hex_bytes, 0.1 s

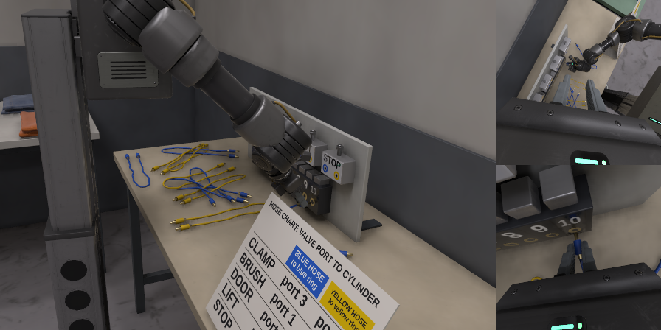R 179 619 1262, 52 82 24, 42 0 -91, 13. L 38 36 1350, 32 86 -39, -77 0 -63, 30. Base. Camera 687, 1 37 93, 100 -3 0

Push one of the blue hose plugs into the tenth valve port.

81F805816800800800FFF800800800800800800BAB800800800
